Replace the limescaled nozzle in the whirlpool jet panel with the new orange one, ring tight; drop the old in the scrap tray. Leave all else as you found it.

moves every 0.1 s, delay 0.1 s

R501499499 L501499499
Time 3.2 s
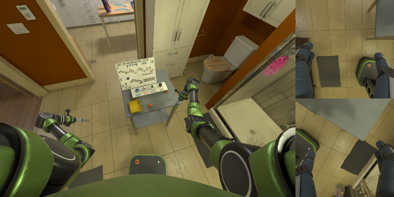C557 R572709379498598518563487577126t500425646i512574647m488574647e567640299 L357709331492596528599504515126t500575645i512426647m488426647e417650266

B503500502
B510500507
B519501514
B529502521
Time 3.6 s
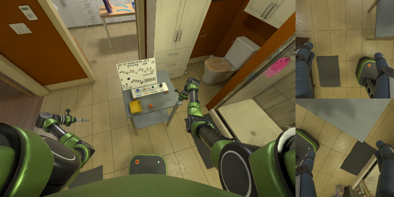C557 R572709381498598519563487577126t500425646i512574647m488574647e567639301 L357709332492596528599504515126t500575645i512426647m488426647e416650268

B537502528
B544502533
B549503536
R500500499 B552504538
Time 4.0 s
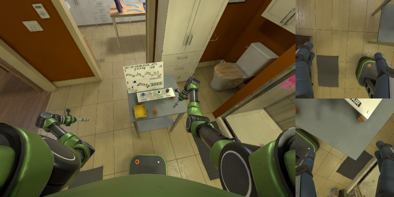C557 R572709380498598518563487577126t500425646i512574647m488574647e568639296 L357709331492596528599504515126t500575645i512426647m488426647e417650265

B552503538
B550503538
B548503536
B543503532
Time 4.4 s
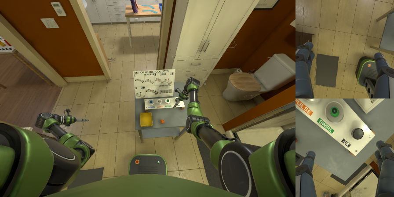C557 R572709379498598518563487577126t500425646i512574647m488574647e568639294 L357709330492596528599504515126t500575645i512426647m488426647e417650264

B537502527
B528502521
B519501515
B509500507
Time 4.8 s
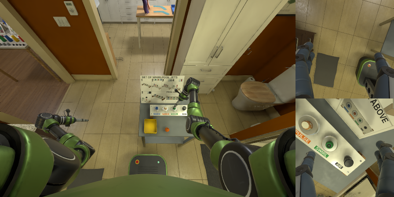C557 R572709378498598518563487577126t500425646i512574647m488574647e568640295 L357710329492596528599504515126t500575645i512426647m488426647e417650263

hold
hold
hold
hold
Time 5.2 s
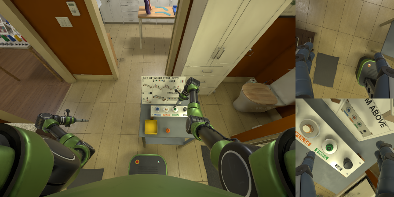C557 R572709379498598518563487577126t500425646i512574647m488574647e567640299 L357709330492596528599504515126t500575645i512426647m488426647e417650266

hold
hold
hold
hold
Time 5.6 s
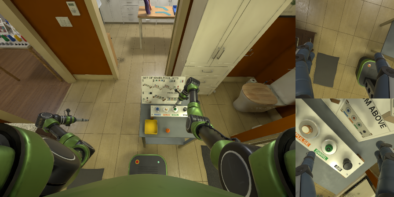C557 R572709379498598518562487577126t500425646i512574647m488574647e568639298 L357709330492596528599504515126t500575645i512426647m488426647e417650265

hold
hold
hold
R493503497499504500500t500501500i500499500m500499500 L515500502501502500500t500498500i500502500m500502500
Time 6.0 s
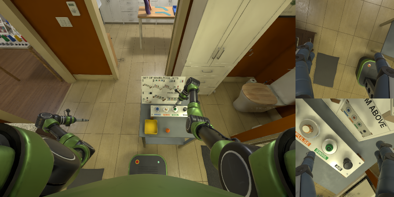C557 R572709379498598518563487577126t500425646i512574647m488574647e567640299 L357709331492596528599504515126t500575645i512426647m488426647e417650266

R485507494498508500500t500503501i500498501m500498501 L531500505502504501500t500495502i500504502m500504502
R475512490496512500500t500514504i500489503m500489503 L549501507503506501500t500484505i500512504m500512504
R471514487495515499500t500506500i500493500m500493500 L558500508504507501500t500496500i500504500m500504500
R467516486494517499500t500508499i500491499m500491499 L564501509505508501500t500500498
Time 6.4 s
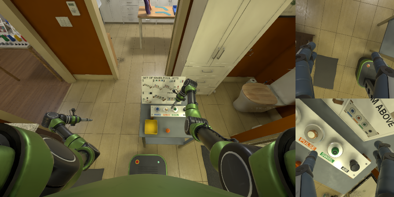C557 R565713377501599514572490569114t500435648i512566649m488566649e564641296 L371710333492595531599505509113t500565649i512434649m488434649e427653262

R465517485494518500500t500505497i500494498m500494498 L566501510505509502500t500500497i500502498m500502498
R464518485494518500500t500508499i500492499m500492499 L566502511505509502500t500499498i500501498m500501498
R465517486495517500500t500510499i500490499m500490499 L566501511505509501500t500494499i500506499m500506499
R469515488495515500500t500511500i500489500m500489500 L566501511505509501500i500503499m500503499
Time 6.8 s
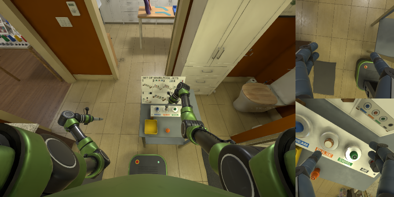C557 R554718372504600507584493554100t500441646i512558647m488558647e561643294 L391710337493593536600507500113t500565646i512436647m488436647e437656256

R475511490496512500500t500511500i500488500m500488500 L567501511505509501500t500495500i500505500m500505500
R486506493498508500500t500512500i500489500m500489500 L567502510505509501500t500495500i500505500m500505500
R494503496i500493500m500493500 L567502510505509500500t500495500i500505500m500505500
Rt500502500i500498500m500498500 L567502510505509500500t500495500i500505500m500505500
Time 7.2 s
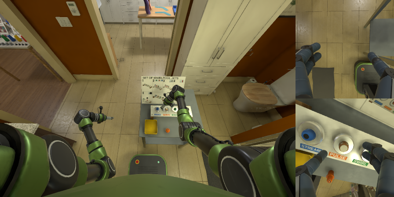C557 R546722369505600502590495542072t500455646i512544647m488544647e557645292 L415711341496591542599509490100t500559645i512442647m488442647e446656248

Rt500506500i500495500m500495500 L567501511505509501500t500495500i500505500m500505500
Rt500516498i500487499m500487499 L566501511505509501500t500495500i500505500m500505500
Rt500504500i500497500m500497500 L566501511505509501500t500495500i500509500m500509500
Rt500495500i500503500m500503500 L566501511505509500500t500495500i500505500m500505500
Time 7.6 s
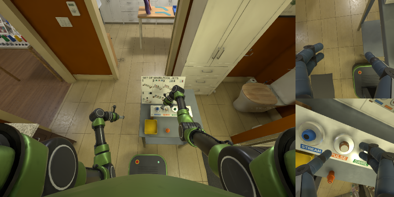C557 R546723369505600502591495542053t500466645i512536646m488536646e557645292 L439711345499588547597512480088t500553645i512448646m488448646e448656241

L566502511506509500500t500491500i500508500m500508500
Rt500495500 L566502511506509501500t500495500
L566502511505509501500t500492500i500509500m500509500
L567501511505509501500i500505500m500505500
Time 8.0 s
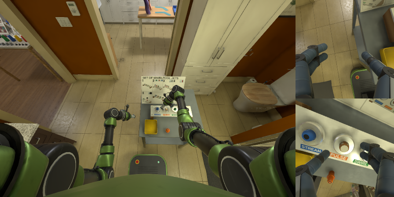C557 R546722369505600502591495542065t500458645i512541647m488541647e557645292 L465712350503585553594516469070t500545645i512457646m488457646e445656240

R500499499 L566501511505509500500t500491500i500505500m500505500
L565501511505509500500t500495500i500505500m500505500
L562501511504509500500t500495500i500505500m500505500
L556501510504508501500t500495500i500505500m500505500
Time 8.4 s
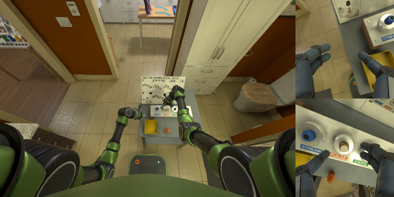C557 R546722369505600502591495542066t500458645i512541647m488541647e557645291 L486713354507582556590519461058t500537645i512462646m488462646e445656244

L547501508503507501500t500495500i500505500m500505500
L530500505i500503500m500503500
Lt500490498i500508499m500508499
Lt500499500i500502500m500502500
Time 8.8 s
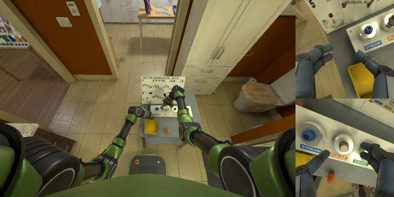C557 R545723369505600502591495542066t500458645i512541647m488541647e557645291 L501713356510581558587521456048t500532645i512467646m488467646e447656251

hold
Lt500504501
hold
hold
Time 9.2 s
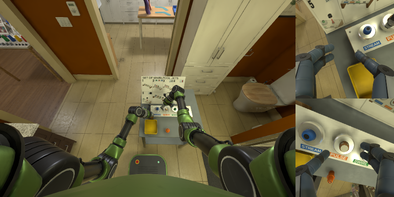C557 R546722369505600502591495542066t500458645i512541647m488541647e557645291 L501713356511581558587521456045t500532645i512469646m488469646e447656252

R500499499
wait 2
R499504499500504500500 L500499499
R499509499500509500500
R499516499500514500500
R500519499500517500500
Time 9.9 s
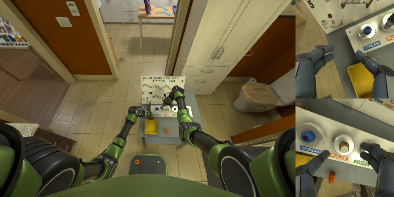C557 R545724369505600502592495538066t500458645i512541647m488541647e557645291 L501713357511581558587521456045t500532645i512469646m488469646e447656252

R500519500500517500500
R500516500500514500500t500504500i500496500m500496500
R499509500501509500500t500512500i500488500m500488500
R499504499t500512500i500488500m500488500
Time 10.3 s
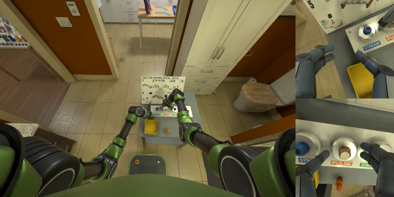C557 R545731369505600500598495519065t500459645i512541647m488541647e557645291 L501713357511581558587521456045t500532645i512469646m488469646e447656252

Rt500507500i500493500m500493500
Rt500507498i500497499m500496499
R500500499500499500500t500519495i500487497m500487497
Rt500531489i500478494m500477494
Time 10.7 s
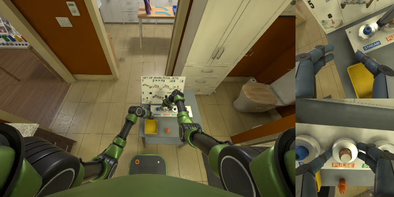C557 R545732370505600501599495515051t500465646i512534647m488534647e557645291 L501713357511580558587521456045t500532645i512469646m488469646e447656252

R501499499t500530489i500477494m500477494
R501499499500496500500t500532488i500474493m500474493
R501499499500478499500
R501499499500457499500
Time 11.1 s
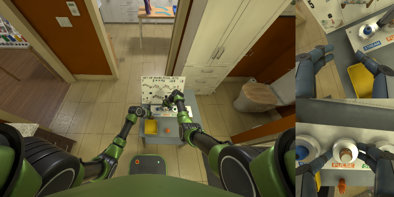C557 R545732369505600501598495517048t500467645i512533646m488533646e557645291 L501713357511581558587521456045t500532645i512469646m488469646e447656252

R501498499500442500500
R501498499500436500500
R501498499499434500500
R501498499499434500500
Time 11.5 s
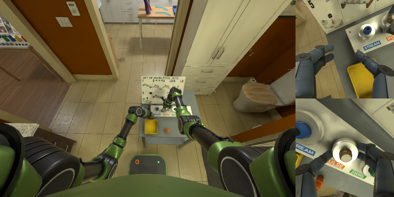C557 R545732370504600504571494570048t500467645i512533646m488533646e556639301 L501713357511580558587521456045t500532645i512469646m488469646e447656252

R501498500499434500500
R501498500500434500500
R501498500500434499500
R500498500500434499500
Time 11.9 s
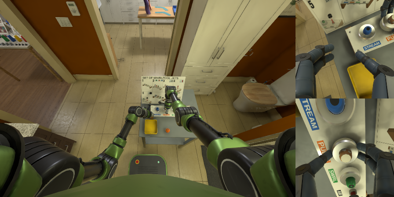C557 R545732369499600505499495600048t500467645i512532646m488532646e551632309 L501713357511580558587521456045t500532645i512469646m488469646e447656252

R500498500500434499500
R500498500500434499500
R499498500500434499500
R499498500500434499500
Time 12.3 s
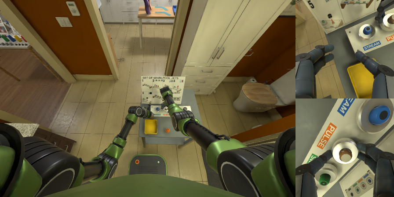C557 R546732369496600503428494569048t500467645i512532646m488532646e547637302 L501713357511581558587521456045t500532645i512469646m488469646e447656252

R499498500501434500500
R499498500501434500500
R499498499501434500500
R498498499501434499500
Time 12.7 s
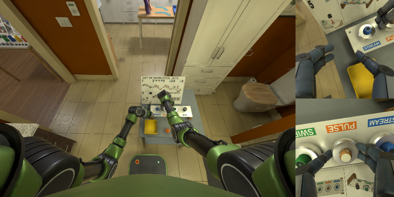C557 R546731369494600499400494496048t500467644i512532646m488533646e547646289 L501713357511581558587521456045t500532645i512469646m488469646e447656252

R498498499501434500500
R498498499501435500500
R498498498501437500500
R498498498501440500500t500529491i500477494m500477494
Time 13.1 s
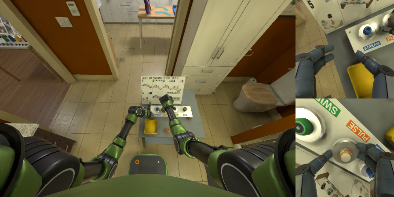C557 R545731369496600495433494426048t500467644i512532646m488532646e550651277 L501713356511581558587521456045t500532645i512469646m488469646e447656252

R499498498501456500500t500514497i500490498m500489498
R499499498501476500500t500500499i500501500m500501500
Rt500499500i500502500m500502500
Rt500498500i500503500m500503500
